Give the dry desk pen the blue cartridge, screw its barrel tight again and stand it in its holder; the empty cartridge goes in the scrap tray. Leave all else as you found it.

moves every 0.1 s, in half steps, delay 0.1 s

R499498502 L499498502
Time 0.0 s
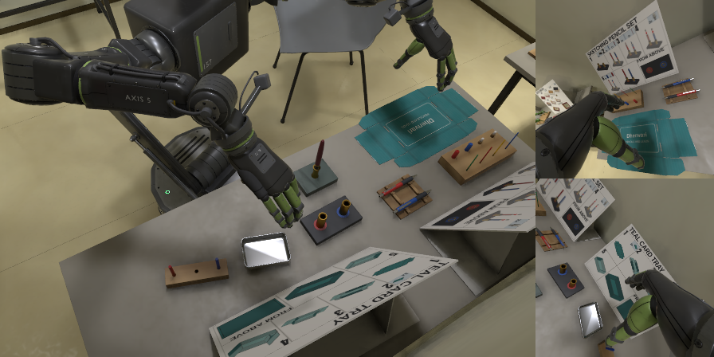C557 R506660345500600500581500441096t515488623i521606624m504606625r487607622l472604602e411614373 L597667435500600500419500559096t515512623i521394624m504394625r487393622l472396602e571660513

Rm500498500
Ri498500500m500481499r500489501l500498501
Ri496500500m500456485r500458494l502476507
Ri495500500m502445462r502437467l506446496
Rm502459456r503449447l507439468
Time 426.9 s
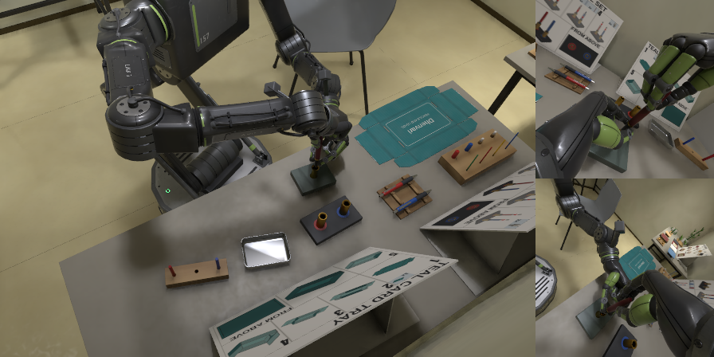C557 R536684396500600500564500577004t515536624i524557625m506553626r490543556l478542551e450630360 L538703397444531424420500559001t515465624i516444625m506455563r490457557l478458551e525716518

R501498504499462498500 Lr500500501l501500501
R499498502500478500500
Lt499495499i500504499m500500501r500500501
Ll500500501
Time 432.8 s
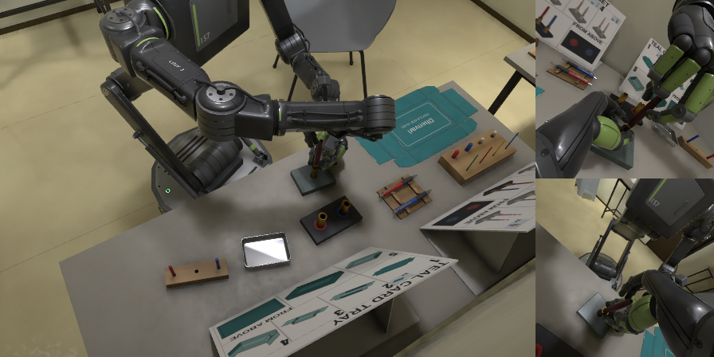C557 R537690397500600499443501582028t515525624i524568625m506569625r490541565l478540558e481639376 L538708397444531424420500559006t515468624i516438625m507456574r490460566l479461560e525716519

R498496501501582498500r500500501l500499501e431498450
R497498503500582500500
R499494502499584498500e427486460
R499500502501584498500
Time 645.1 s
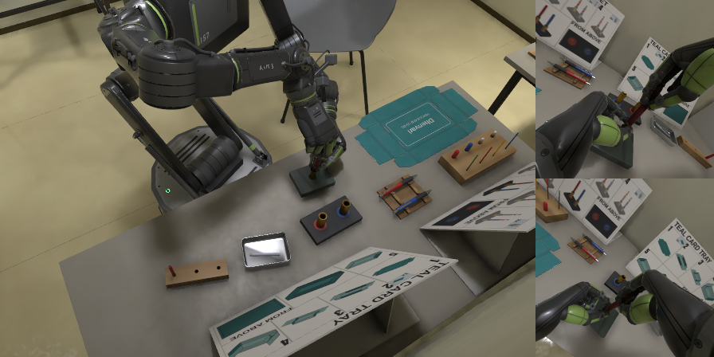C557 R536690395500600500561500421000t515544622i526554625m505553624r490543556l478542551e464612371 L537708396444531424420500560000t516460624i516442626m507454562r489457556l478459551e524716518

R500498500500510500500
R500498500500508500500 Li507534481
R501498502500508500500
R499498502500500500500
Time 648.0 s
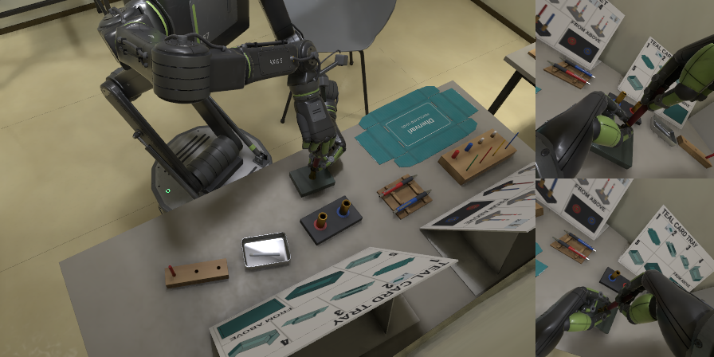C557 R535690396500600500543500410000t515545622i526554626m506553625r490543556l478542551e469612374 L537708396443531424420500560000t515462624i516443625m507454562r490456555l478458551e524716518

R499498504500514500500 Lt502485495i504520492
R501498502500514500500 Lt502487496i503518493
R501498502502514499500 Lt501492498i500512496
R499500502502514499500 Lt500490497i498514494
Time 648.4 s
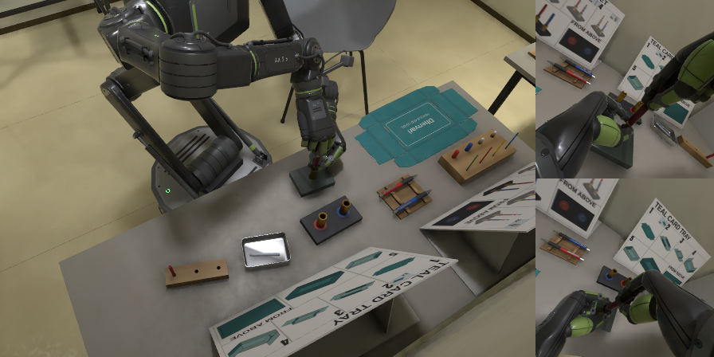C557 R535690396500600499534500406000t516545622i526554626m506553625r490543556l478542551e471613376 L537708396443531424420500560000t516463624i518443626m507454562r490456555l478458551e524716518

R499500502500514500500 Lt501488496i502515494
R499500502500514500500 Lt502485495i503517493
R501500502500510500500e508496508 Lt502483494i503518492
Lt503481493i504520491
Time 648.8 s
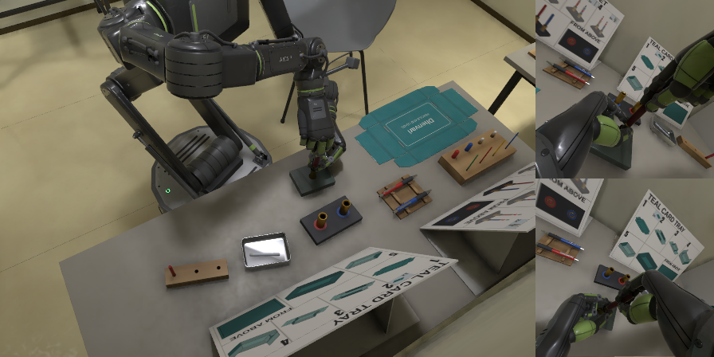C557 R535690396500600500524500403000t516545622i526554626m506553625r490543556l478542551e473613377 L536708396443531424420500560000t515463624i516444625m507454562r490456555l478458551e524716518

Lt503482493
hold
hold
hold
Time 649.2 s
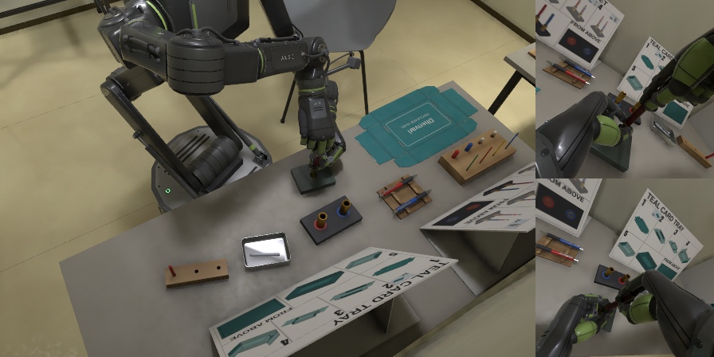C557 R536690397500600500523500403000t516545622i526554626m506552624r490543556l478542551e474612378 L536708396443531424420500560000t516460624i516446624m507454562r490456555l478458551e524716518

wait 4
Lt501486495i503517493
Lt501488496i503515494
Lt500489496i502513494
Lt500490497i502512495
hold
Lt501491497i502511496
Lt501493498i502508497
Lt500498499i500503499
Lt500501500i500499500
Lt500503500i499497500
Lt500504500i500496500
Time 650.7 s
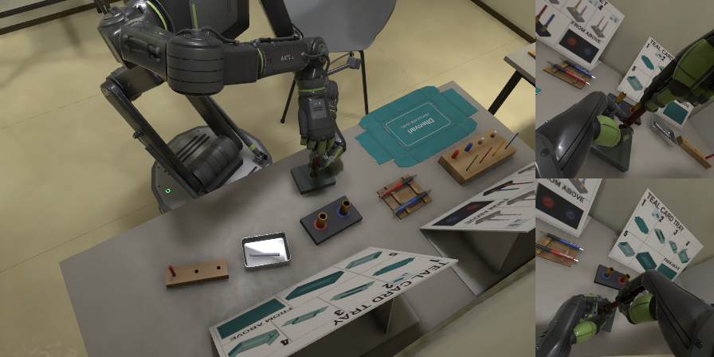C557 R536690397500600500523500403000t516545622i526554626m506552624r490543556l478542551e474612378 L537708396444531424420500560000t516463624i516444625m507454563r490456555l478458551e524716518

Lt500508500i499492500m500502504r500502504l501502503
Li499492500m500503505r501504505l501503504
Lt499504500i499496500m499501505r500501504l500501504
Lr500502504l500501502
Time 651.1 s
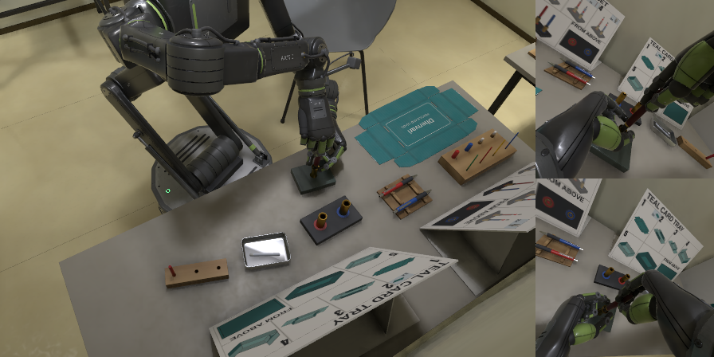C557 R536690397500600500523500403000t516545622i526554626m506552624r490543556l478542551e474612378 L537708396444531424420500559009t515470625i515435625m507457567r490459560l479460554e524716518

Lm500500502r500502503l500500502
Lm500500502r500502503
Lm500500502r500500502l500500502
Lm500500502
Lt500499500m500500505r500499503l500501503
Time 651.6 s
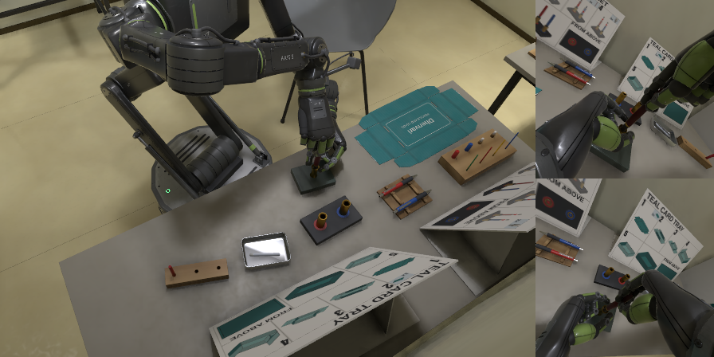C557 R536690397500600500523500403000t516545622i526554626m506552624r490543556l478542551e474612378 L537708396444531424420500559010t515471624i515435625m506457570r490461564l478460557e524716518

R499500502 Lt501495499i501503499m500500504r500499501
R499500502496500501500 L499498502t500498500i500502500r500499501
R499500504494500502500 L501498504t500496499i500502500
R498500507494500502500 L501496504t501494498i501506499m500500498r500500498l501499498
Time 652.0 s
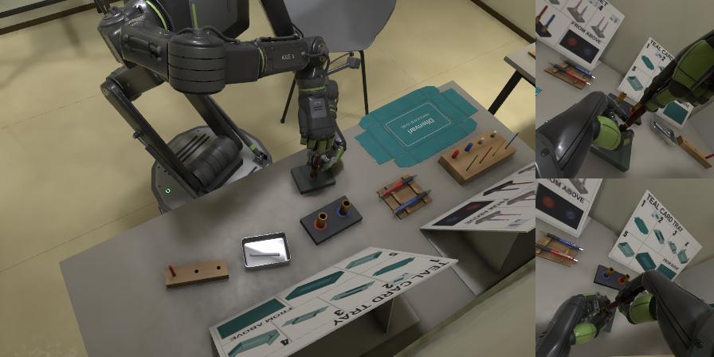C557 R536690397500600498523498403000t516545622i526554626m506552624r490543556l478542551e475612378 L537708396444531424420500559006t515468624i516437625m506457574r490460565l478461559e524716518

R498498507494500500500 L501496504t500501500i500501500m500500501r500500501l501500500
R498498507494500500500 L501496504t500499500i500501500m500499500r500500501
R497498505494500500500 L501496504t500496499i500503499m500499498r500500498l500500499
R497498505 L499496504t500494499i500505499m500500497l500500497
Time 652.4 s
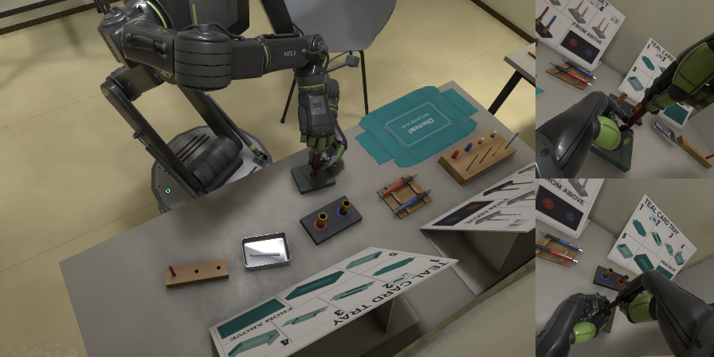C557 R536690398500600493523494403000t517550620i524550624m506548622r490543556l478542551e477612381 L537708397444531424420500559003t515466624i516439625m507456573r490460566l479461559e525716519

R499498502498500501500 Lt500504501i500498501m500500501r500500501l500500501
Lr500500502l500500502
R500498500 Lt500506502i500497501l500500502
Lt500502500r500500501
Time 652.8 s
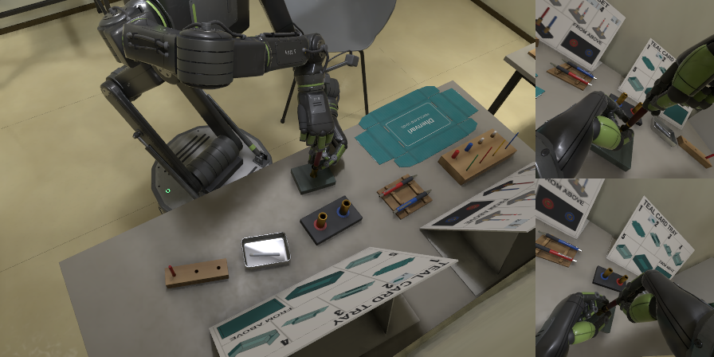C557 R536690398500600492523492403000t517550620i523550624m506547622r490543556l478542551e478612381 L538708397444531424420500559006t515468624i516438625m507456573r490460565l479461559e525716519

hold
Rt500508496i498494497m499497499
Rt500502500i499497499m500500501 Li500501499
Rt500499501i499498500m500501502
Rm500501501
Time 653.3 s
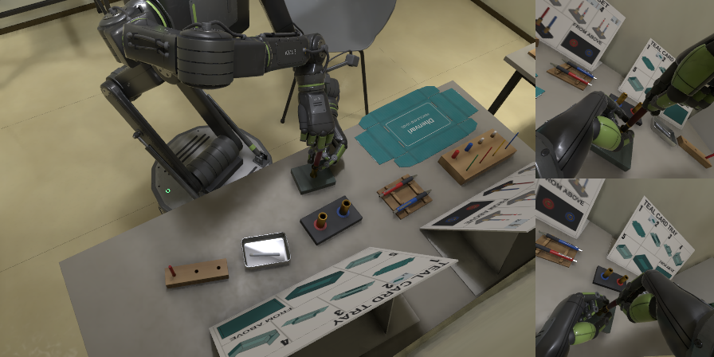C557 R536690398500600492523492403000t516549621i523550624m506547622r490543556l478542551e478612381 L538708397444531424420500559007t515469624i516438625m507456574r490460566l479461559e525716519

Rt500501499i499497498m500499500
R498498501t500503499i499496498
R497496505t501506498i499495498m500498499
R496494509t501508497i499494498m500497499
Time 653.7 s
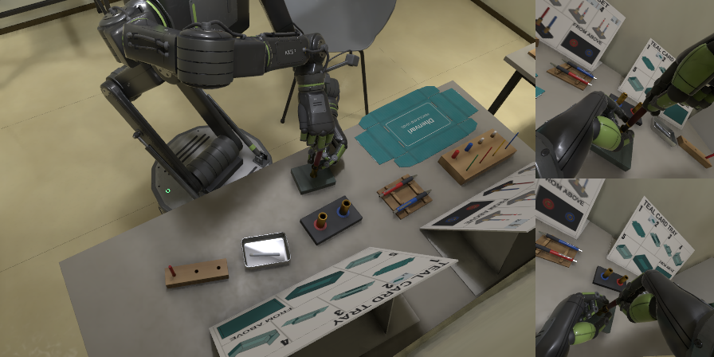C557 R536690398500600492523492403000t516549621i523550624m506547623r490543556l478542551e478612381 L538708397444531424420500559006t515469624i516438625m507456574r490460566l479461559e525716519

R496492509t501511495i498492497m500496498
R496490507t501512494i497491496m499494497
R495488505m499494497
R495486505t501512494
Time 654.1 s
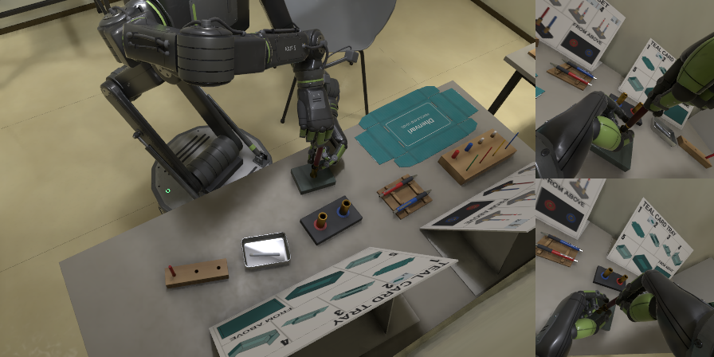C557 R535689400500600492523492403000t516550621i523549624m505546622r490543556l478542551e478611382 L538708397444531424420500559006t515469624i516438625m507456574r490460566l479461559e525716519

R495486505
R497486505
R499486502
R500486500
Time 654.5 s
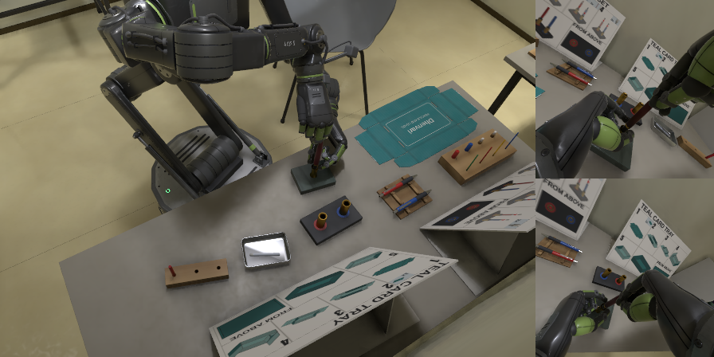C557 R535686401500600492523492403000t515550621i522549624m505545622r490543556l478542551e477610382 L537708397444531424420500559006t515469624i516438625m507456574r490460566l479461559e525716519

R498486501
R499488502
R499488502
R499486502
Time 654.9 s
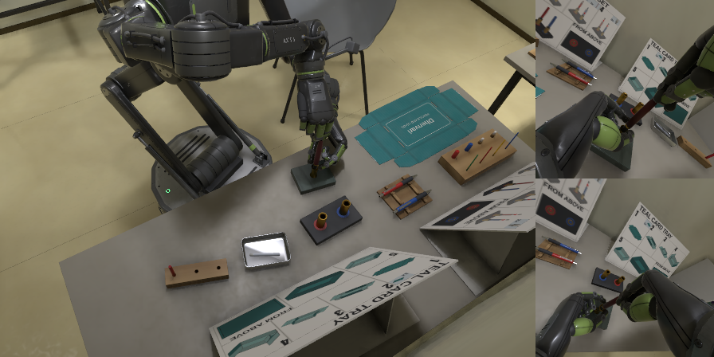C557 R535684401500600492523492403000t515550621i522549624m505545622r490543556l478542551e476609382 L537708397444531424420500559006t515469624i516438625m507456574r490460566l479461559e525716519

R499486502
R499486502
R499486502
R498488501
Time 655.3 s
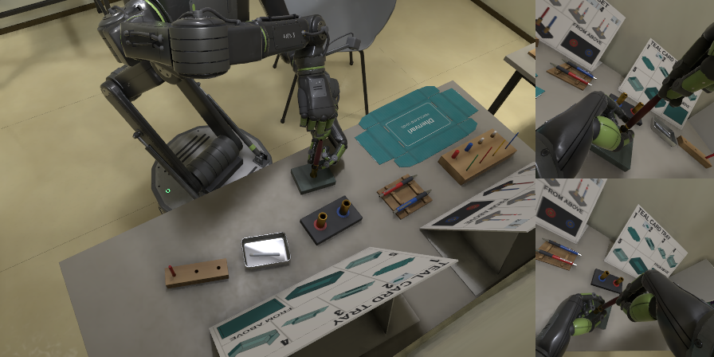C557 R535681401500600492523492403000t515550621i522549624m505545622r490543556l478542551e476607383 L538708397444531424420500559006t515469624i516438625m507456574r490460566l479461559e525716519

R498488499
R498486499
R498486501
R501488502
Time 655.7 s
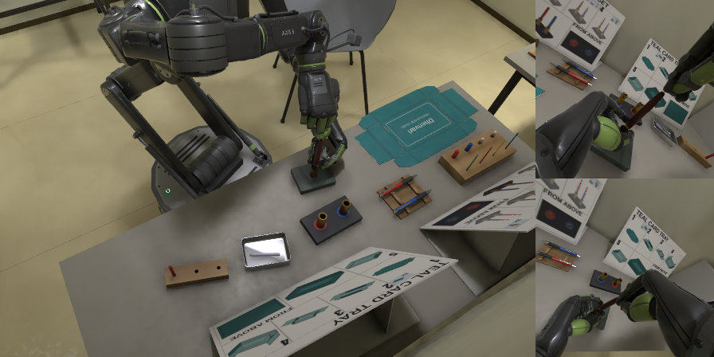C557 R535679401500600492523492403000t515550621i522549624m505545622r490543556l478542551e475606383 L538708397444531424420500559006t515469624i516438625m507456574r490460566l479461559e525716519

R501488502
R501488502e498490507
R498492501
hold
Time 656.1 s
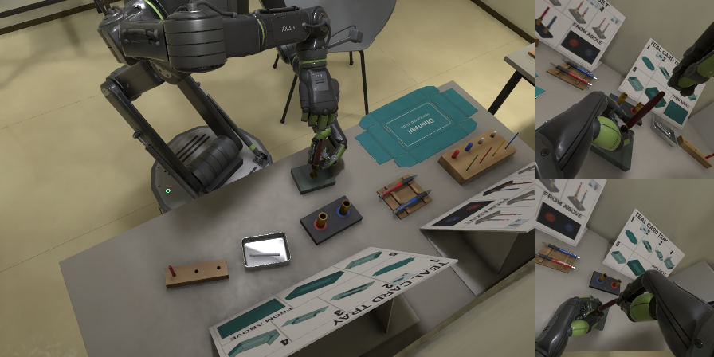C557 R535676401500600492523492403000t515550621i522549624m505545622r490543556l478542551e474605383 L538708397444531424420500559006t515469624i516438625m507456574r490460566l479461559e525716519

hold
hold
R500500500500498500500t502509496i499494497m500498498 L499500502
R500498500500492500500t501496500i500504500m501507501r500499504l501498503 L499500504
R498498501500488500500t500481503i502515501m501515502r500498508l501498506 L499500504
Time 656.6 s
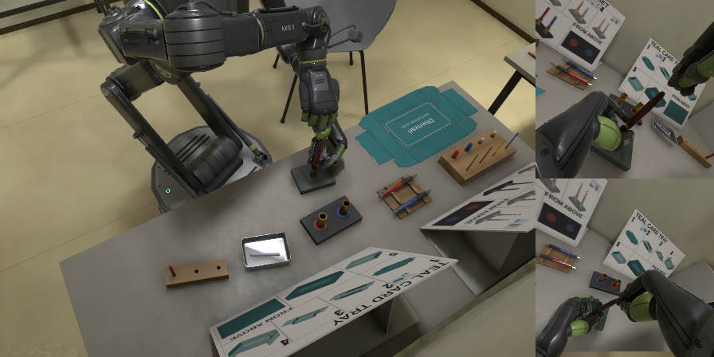C557 R535677401500600492525492403000t516550621i523549624m505546622r490543556l478542551e474604383 L538708398444531424420500559006t515469624i516438625m507456574r490460566l479461559e525716519

R498498499500484500500t499476504i501516501m501519503r500498505l501498507
R498498499500478500500i501514501m501517503
R498498499501474502500r500500502l500499503
R497498497501470502500
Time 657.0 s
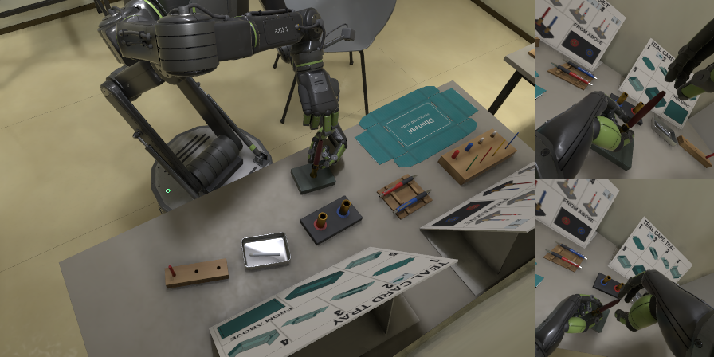C557 R535677401500600492538493408023t515528624i524566625m506566625r490541562l479540558e471605381 L538708398444531424420500559006t515469624i516438625m507456574r490460566l479461559e525716520

R499498496501468502500r500500502
R499500496501466502500r500500502
R499500498500466500500e470502479
R499500498500466500500
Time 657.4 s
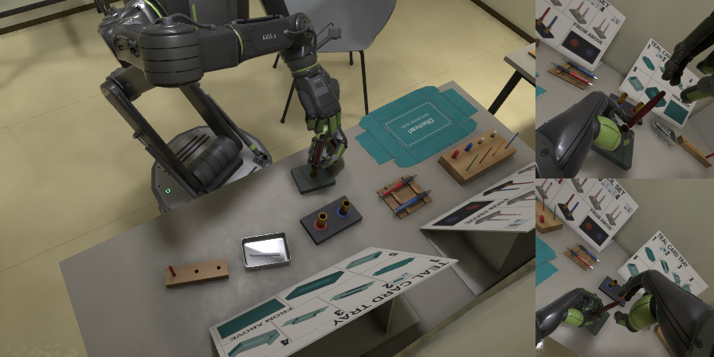C557 R535677400501600493560494420026t515526625i524568626m506568625r490541565l479539559e466606376 L538708398444531424420500559006t515469624i516438625m507456574r490460566l479461559e525716520

R499498496501466502500
R499498496502466501500
R501500496502466501500
R501500496502466501500
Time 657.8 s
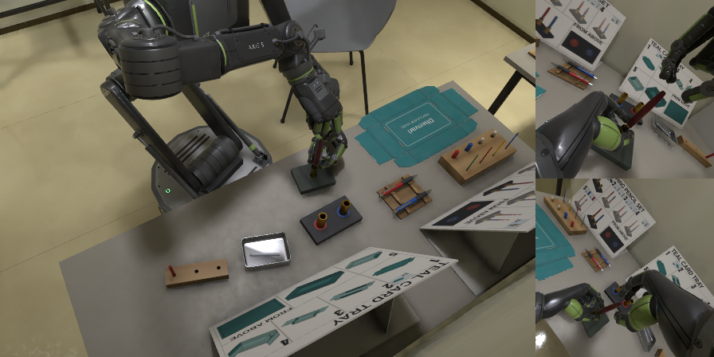C557 R535677399501600494579495439027t515526625i524568626m506568625r490541566l479539559e459607371 L538708398444531424420500559006t515469624i516438625m507456574r490460566l479461559e525716520

R501498496502466501500e470510481
R499498498502466501500
R501500498502466499500
R501500498502464501500
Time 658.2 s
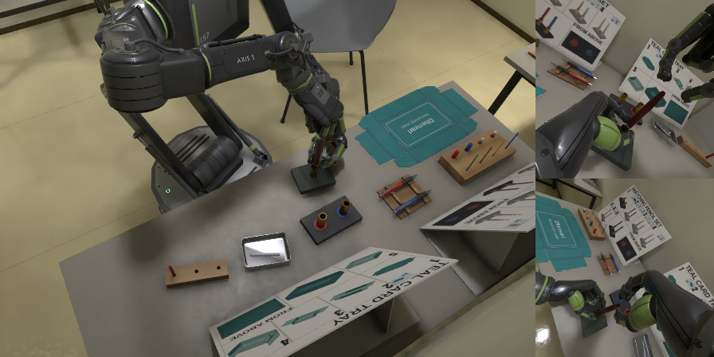C557 R536677398501600496592497462027t515526625i524568626m506568625r490541566l479539559e452610367 L538708398444531424420500559006t515469624i516438625m507456574r490460566l479461559e525716520

R499498496502466501500
R499498498502466501500
R499498498502466501500e483510492
R499498498502468501500
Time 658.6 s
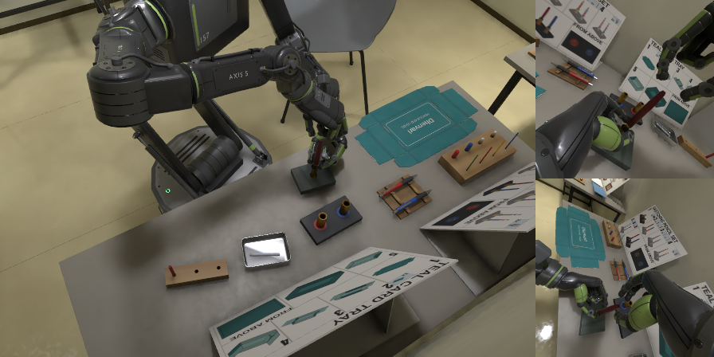C557 R536678397501600498599499487027t515526625i524568626m506568625r490541566l479539559e447614363 L538708398444531424420500559006t515469624i516438625m507456574r490460566l479461559e525716520

R501498498502474499500
R500500500502478499500
R498498501502482501500
R498498501501486502500
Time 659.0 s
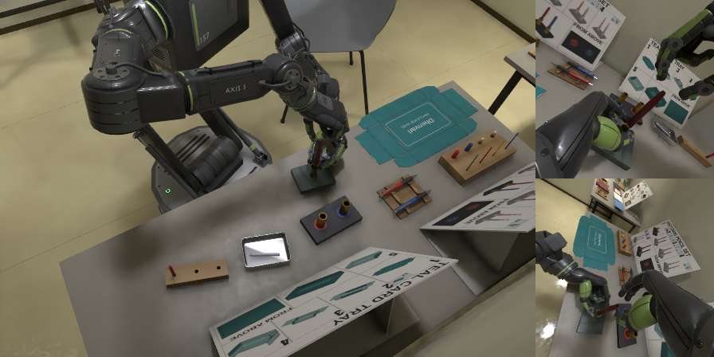C557 R536678397501600500600499507027t515526625i524568626m506568625r490541566l479539559e444616362 L538708398444531424420500559006t515469624i516438625m507456574r490460566l479461559e525716520

R500500500500490500500
R501504502
R499512502
R497520503
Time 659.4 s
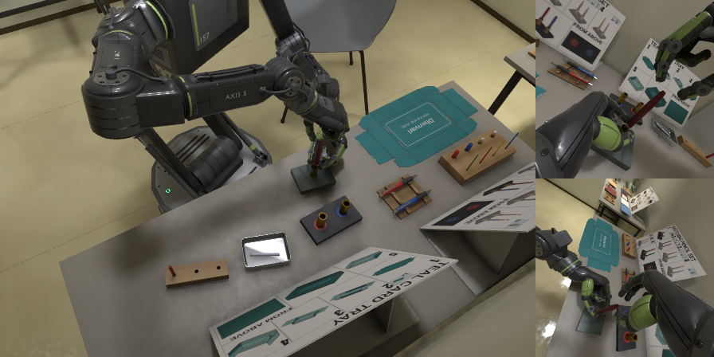C557 R536679396500600500599500513027t515526625i524568626m506568625r490541566l479539559e444618361 L538708398444531424420500559006t515469624i516438625m507456574r490460566l479461559e525716520

R498526501
R498528501
R498528501e504506499
R497526503
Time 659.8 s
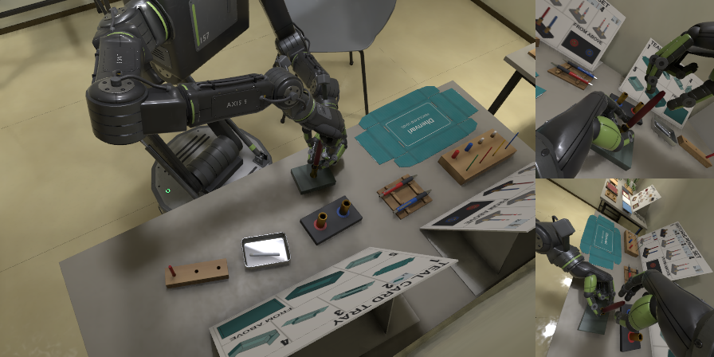C557 R536685396500600500599500513027t515526625i524568626m506568625r490541566l479539559e445621360 L538708398444531424420500559006t515469624i516438625m507456574r490460566l479461559e525716520

R497524503
R499520502
R501514504
R501506504
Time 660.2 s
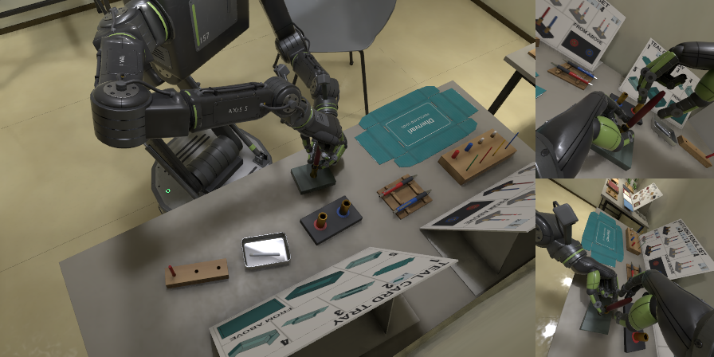C557 R536690396500600500599500513027t515526625i524568626m506568625r490541566l479539559e445622360 L538708398444531424420500559006t515469624i516438625m507456574r490460566l479461559e525716520

hold
hold
R501496504
R503496503
R503496503
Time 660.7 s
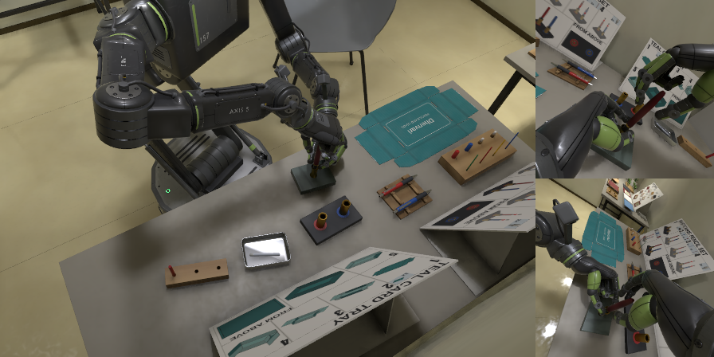C557 R536691397500600500599500513027t515526625i524568626m506568625r490541566l479539559e446623360 L538708398444531424420500559006t515469624i516438625m507456574r490460566l479461559e525716520

hold
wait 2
Rt500506500i499494500m500495500 Lt500497501i500503501
hold
Rt500506500i500494500m500495500 Lt500496500i500504500
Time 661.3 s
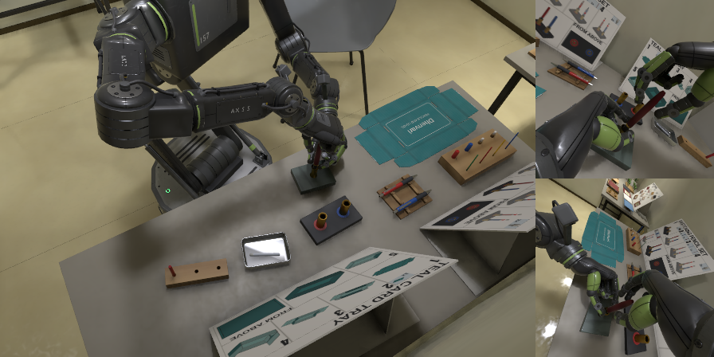C557 R537691397500600500599500513024t515527625i524566626m506567625r490541566l479539559e447623360 L538708398444531424420500559006t515468624i516439625m507456574r490460566l479461559e525716520

Rt500505500i500494500m500495500 Lt500494500i501506500
Rt500505500i500494500m500495500 Lt500494500i501506500
Rt500505500i500494500m500495500 Lt500497499i500504499
Rt500506500i500494500m500494500 Lt501493497i501508496m500500498r500500498l500500499
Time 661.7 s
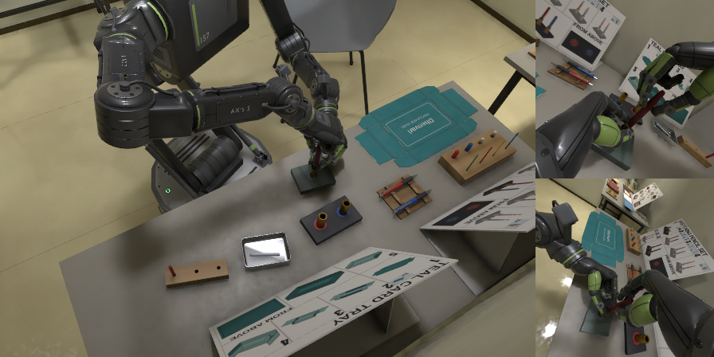C557 R537691397500600500599500513010t515534625i524558626m506560626r490541566l479539559e447623360 L538708398444531424420500559001t515464625i516442627m507456574r490460566l479461559e525716520

Rt500501500i500499500m500494500 Lt501489495i502512494m500500497r500500497l501500497
Rt501505498i499497499m500498499 Lt501488496i502512495m500500497
Rt501511496i499495497m500497497r500500498l500500499 Lt501491497i502509497m500500497r500500497l501499497
Rt501514495i499494497r500500497l501500497 Lt501495498i501506498m500500497r500500497l500500497
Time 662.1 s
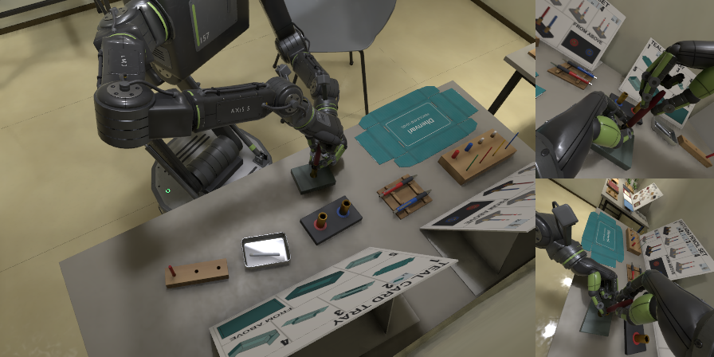C557 R537690397500600500599500513006t515534625i524556626m506556626r490541566l479539559e447623360 L537708398444531424420500559000t515464624i516443625m507456571r490460564l479461557e525716520

Ri499494498m500496498 Lm500500497
Rr500500497l501501497 Lm500500497r500500497l500500498
Rm499495498r500500497l501500497 Lt500495499m500500497r500499498
Ri498493497m499494497
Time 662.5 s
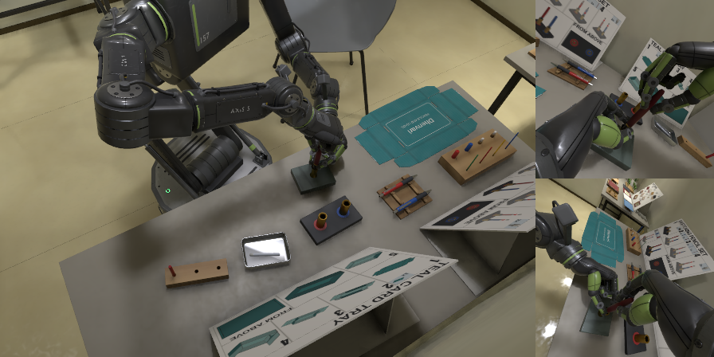C557 R537691397500600500599500513004t515537624i525556626m507557626r490541563l479539556e447623360 L538708398444531424420500559000t515464624i516443625m507456568r490460560l479461554e525716520

Rr500500497l500500498 Ll500499499
Rl500500498 Lr499499499
Rt502514495i498493497m500494497r500501497
R498496501t503515495m500493497l500501498
